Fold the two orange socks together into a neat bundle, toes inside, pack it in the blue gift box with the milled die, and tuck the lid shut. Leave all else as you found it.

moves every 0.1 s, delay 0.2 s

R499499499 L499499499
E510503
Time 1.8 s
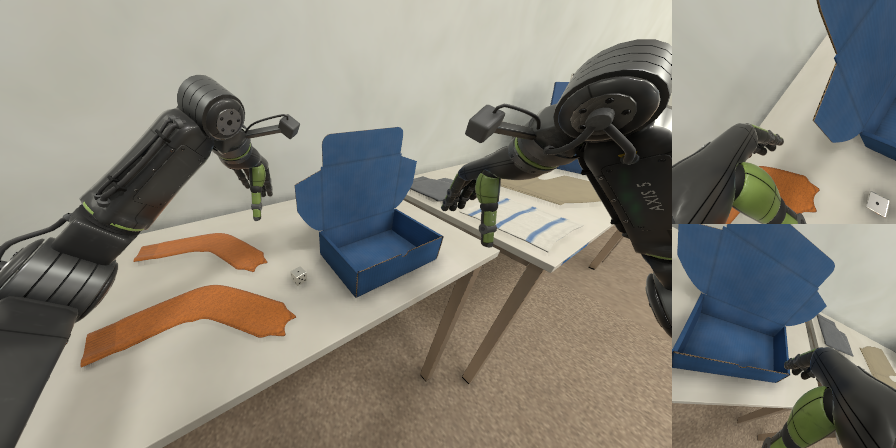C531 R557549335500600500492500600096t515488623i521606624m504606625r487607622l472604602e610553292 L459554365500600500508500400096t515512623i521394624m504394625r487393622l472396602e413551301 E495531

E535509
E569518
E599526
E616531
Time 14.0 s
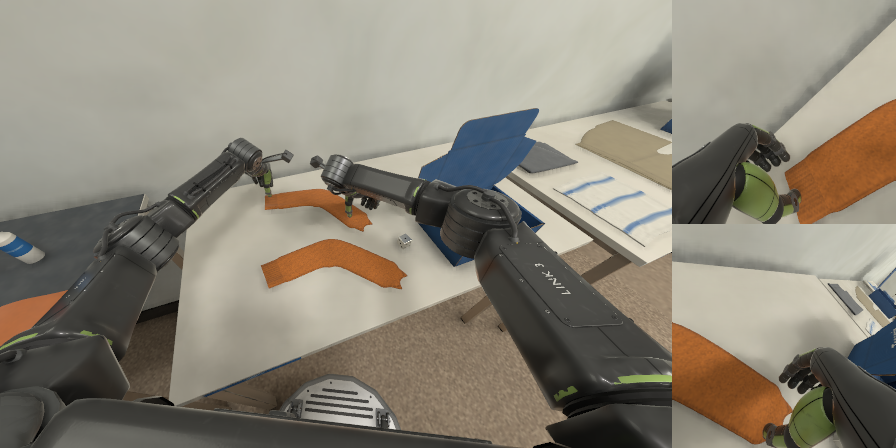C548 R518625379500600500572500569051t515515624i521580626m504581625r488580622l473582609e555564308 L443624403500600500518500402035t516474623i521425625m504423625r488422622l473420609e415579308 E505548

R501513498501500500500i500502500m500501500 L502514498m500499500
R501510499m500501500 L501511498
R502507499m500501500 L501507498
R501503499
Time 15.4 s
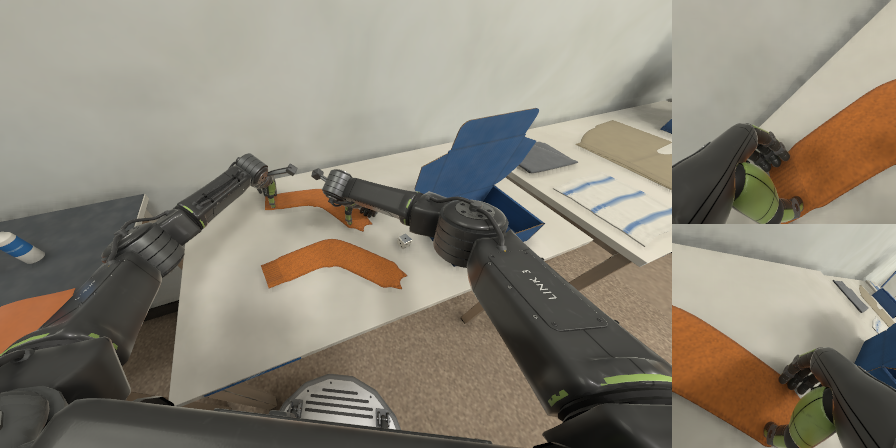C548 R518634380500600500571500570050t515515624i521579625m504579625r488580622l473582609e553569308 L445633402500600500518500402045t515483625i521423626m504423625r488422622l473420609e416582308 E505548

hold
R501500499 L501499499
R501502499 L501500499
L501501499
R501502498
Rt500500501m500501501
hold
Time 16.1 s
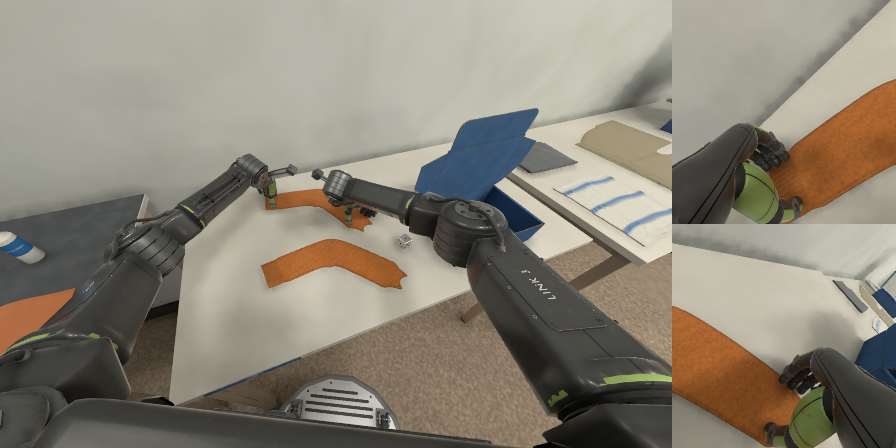C548 R518634380500600501571500570050t515514624i521579625m504579625r488580622l473582609e553569308 L445634402500600500518500402045t515483625i521423626m504423625r488422622l473420609e416582308 E505548

Ri500501500
Rt500505500i500495500m500495500r500495500l500496500 Lt500494500i500506500m500505500r500505500l500504500
L500501499
Ri500495500m500495500r500495500l500496500 Li500506500m500505500r500505500l500504500
Rt500505500i500495500m500495500r500495500l500496500 Lt500495500i500506500m500505500r500505500l500504500
Rt500505500i500495500m500495500r500495500l500496500 Li500506500m500505500r500505500l500504500
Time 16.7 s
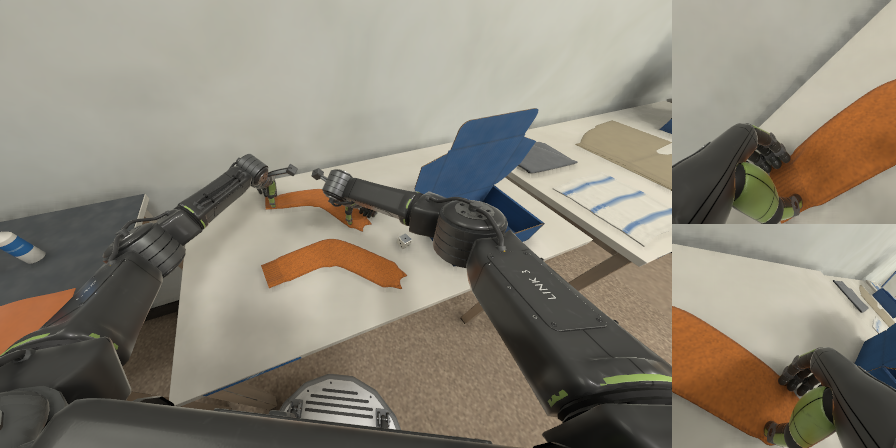C548 R518634380500600501571500570045t515516625i521576625m504576625r488576622l473579609e553569308 L445634402500600500518500402038t515480625i521427626m504427625r488426622l473423609e416582308 E505548

Rt500505500i500495500m500495500r500495500l500496500 Lt501495500i500506500m500505500r500505500l500504500
Rt500505500i500495500m500495500r500495500l500496500 Lt501495500i500506500m500505500r500505500l500505500
Rt500506500i500495500m500495500r500495500l500496500 Lt500495500i500506500m500505500r500505500l500505500
Rt500506500i500495500m500495500r500495500l500496500 Lt500495499i500506499m500505500r500505500l500505500
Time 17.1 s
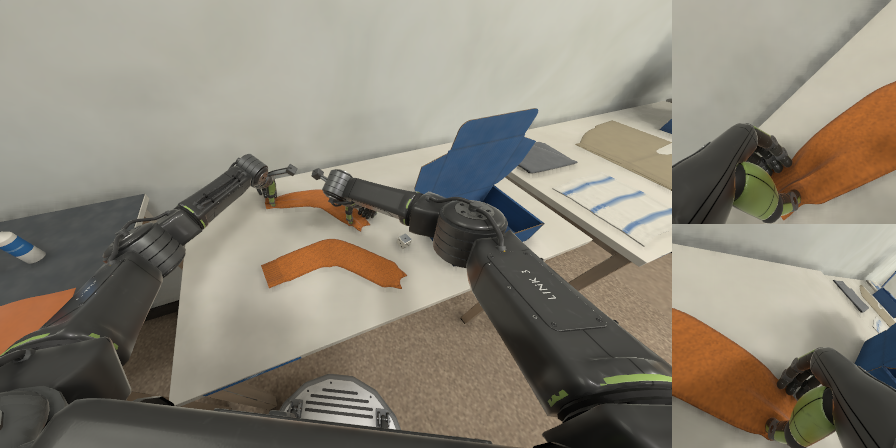C548 R518634380500600501571500570035t515520625i521570625m504570625r488570622l472574609e553569308 L445634402500600500518500402027t515475625i521434626m504433625r488432622l472428609e416582308 E505548

Rt500507499i500495500m500495500r500495500l500495500 Lt500495499i500507499m500505500r500505500l500505500
Rt501507499i500495500m500495500r500495500l500495500 Lt500495500i500506500m500504500r500505500l500506500
Rt501507500i500495500m500495500r500495500l500494500 Lm500504500r500505500l500506500
Ri500495500m500495500r500495500l500494500 L501501498t500496500i500505500m500504500r500505500l500506500
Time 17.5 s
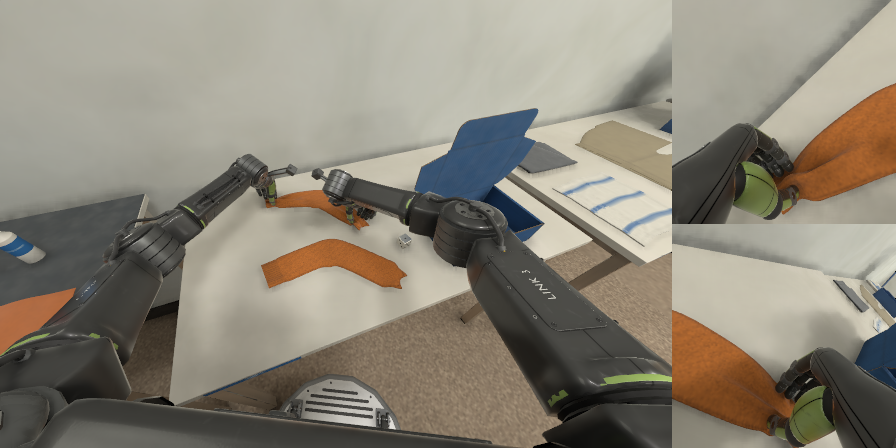C548 R518634380499600500571500570025t514524625i521564625m504564625r488564622l472569610e553569308 L445634402500600500518500402015t515470624i521441625m504439625r488438622l472434609e416582308 E505548

Rt500504500i500495500m500495500r500494500l500494500 Lt500495500i500506500m500504501r500505500l500506500
Rt500506500i500495500m500495500r500494500l500494500 Lt500494499i500506499m500504500r500505500l500506500
R501503499t500506500i500494500m500495500r500494500l500494500 Lt500494500i500507498m500505500r500505500l500506500
Rt500506500i500494500m500495500r500494500l500494500 Lt500494500m500505500r500506500l501506500
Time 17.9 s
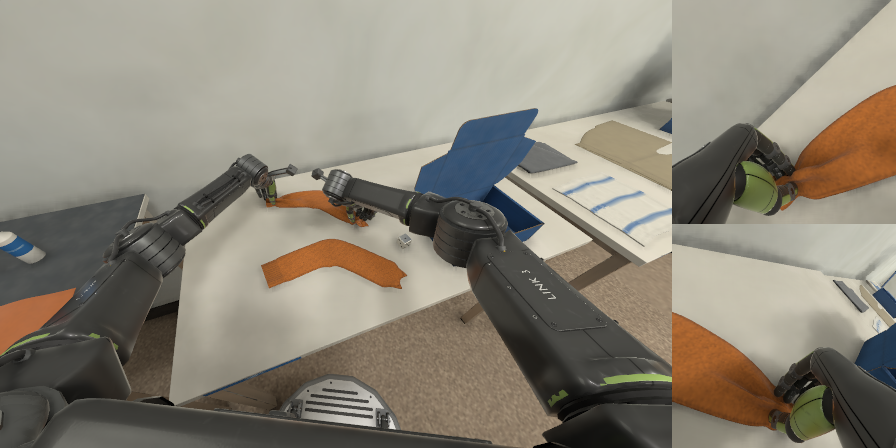C548 R518634380500600501571500570013t515530625i521558626m504557625r488557622l472562610e553569308 L445634402500600500518500402006t515466625i521446626m504444625r488445622l472442610e416582308 E505548

Rt500507500i500494500m500495500r500494500l501494500 Lt500499500m500505500r500505500l501505500
Rt500507500i500494499m500495500l501494500 Lm500506500
Rt500503499i500495498m500494499l501495499 Lt501491498i499503499m500502499
Rt501510497i500494498m500497499 Lt501486496i499505498m500501498
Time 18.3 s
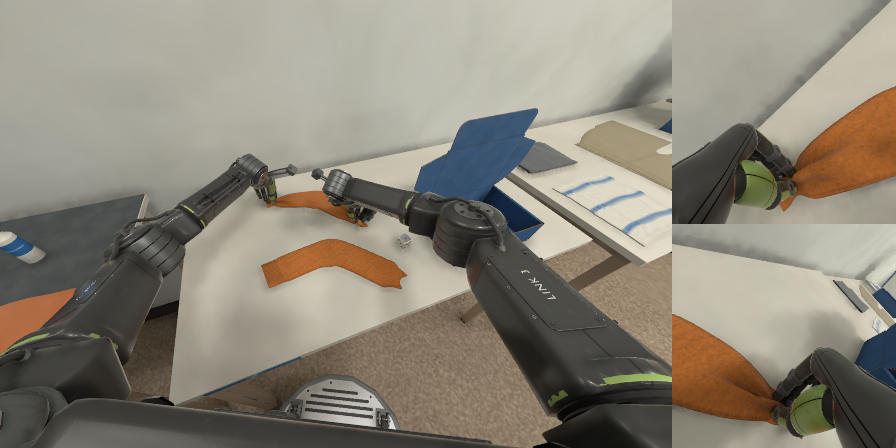C548 R518634380500600501571500570003t515535625i521552626m504552626r488550622l472554610e553569308 L445634402500600500518500402001t514465626i522449626m504449626r488451622l472449610e416582308 E505548

Rt501515495i499492497m500496498 Lt502483495i499506498m500501498
Rt501517495i499491497
hold
hold
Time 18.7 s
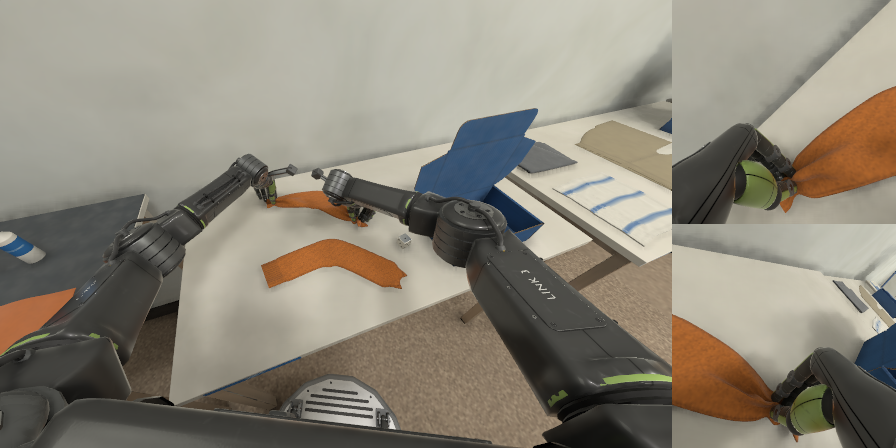C548 R518634380500600501571500570001t515535626i522550626m504550626r488548622l473549609e553569308 L445634402500600500518500402000t514464625i521449626m504449625r488453622l473451610e416582308 E505548

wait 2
R501499498 L500496499
R501495498t502522493i498490496m501494497 L500491499t502479493i499510496m501505498
R501488499t503528490i498487495m501493496 L500483499t503474490i499513494m501506497
R501482499t503528489 L501477498
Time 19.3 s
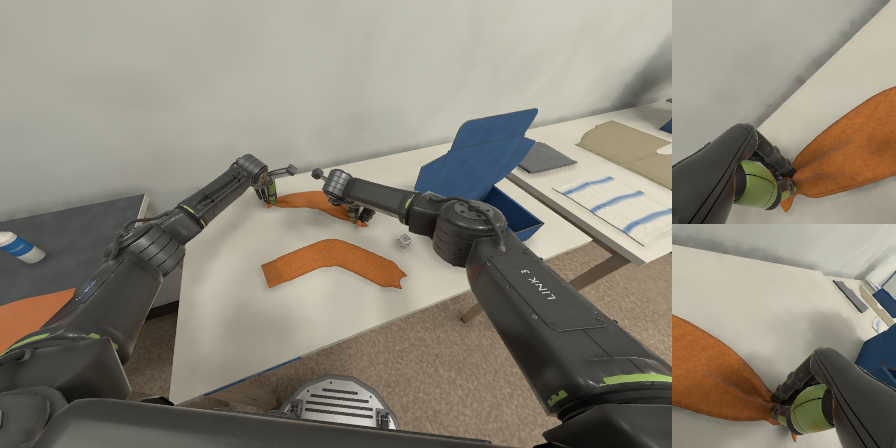C548 R518633380500600500571500570000t515535626i522549625m503551626r488548622l473549609e553569308 L445633402500600500518500402000t514463625i521449626m504449625r488453622l473451610e416582308 E505548

R501479498i498487494m501492496 L501475498
R501481498 L501476499
R501482499 L501476500t502475490
R501482499 L501476500
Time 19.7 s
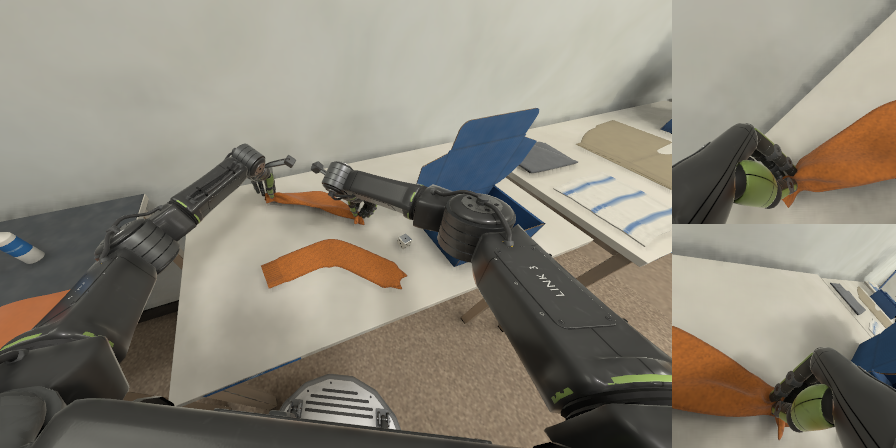C548 R518627380500600501571500570000t515539625i524549625m504549625r488548622l473549609e555565308 L445626401500600500518500402000t515462625i523448626m505449626r488453622l473451610e414579308 E505548

R501481499 L501477498
R501481498e502494500 L500476496500499500500
R501481497500499500500e503495500 L500477495
R502482497 L501477494500499500500
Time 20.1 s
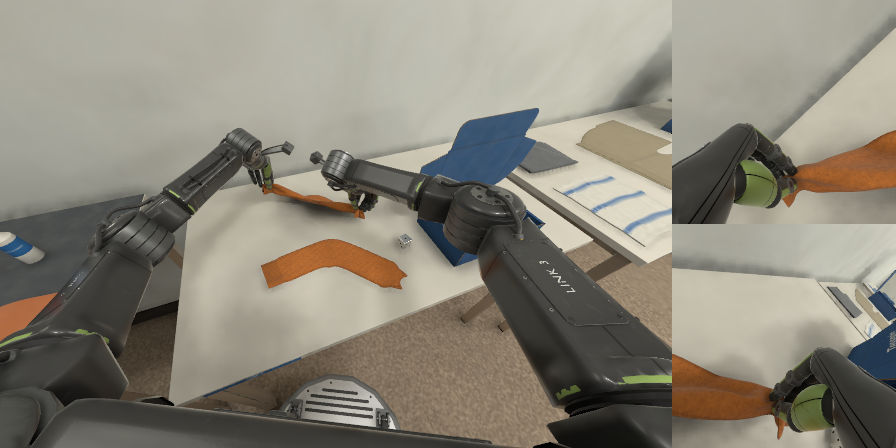C548 R518620380500600500571500570000t515540625i525549625m504549625r488548622l473549609e556561309 L445616402500600500518500402000t516462625i523448626m505449626r488453622l473451610e414576309 E505548

R502482496500499500500 L502478492500499501500
R502481495 L502479490500498501500e495491500
R502481495500499500500 L502480487500497500500
R502482494 L503482484500497500500
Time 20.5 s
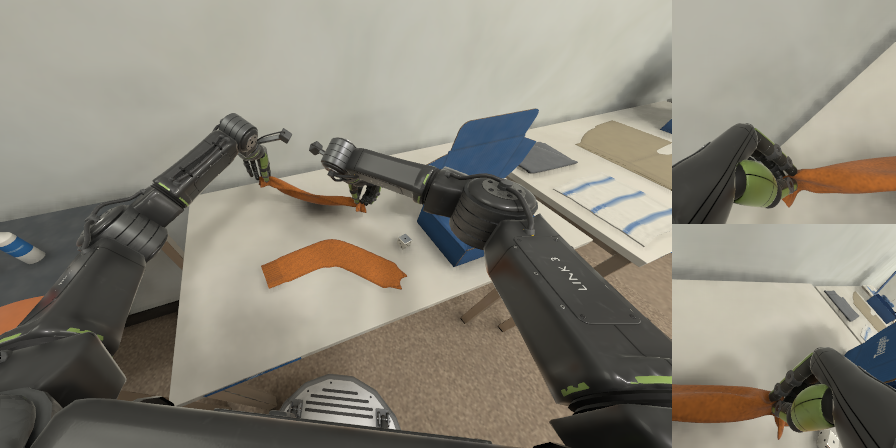C548 R518613379500600500570500571000t515540625i525549625m504549625r488548622l473549609e558559309 L445607399500600500520500402000t516462625i523448626m505449626r488453622l473451610e412573309 E505548

R502482493500499500500 L505487481500496500500
R504482492500498500500 L506490479500495500500
R505484491500497500500 L508493479500495500500
R506488490500496500500 L508493479499496500500
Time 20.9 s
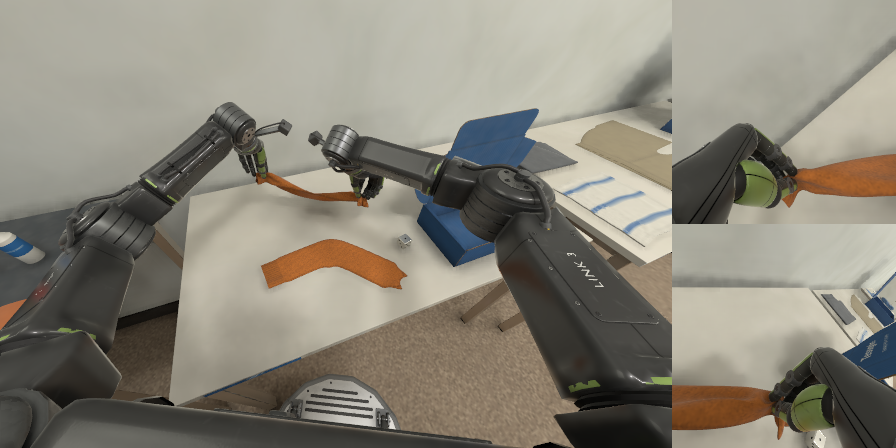C548 R519605377500600501569500572000t515540625i525549625m504549625r488548622l473549609e561555309 L446600393500600501525501403000t515462625i523448626m505449626r488453622l473451610e408571308 E505548

R508491489499495501500 L509494479499496500500
R510491488499494501500 L509495478500496500500
R512492487500494500500 L509496478500496500500
R512494486500495500500 L509496479499497500500
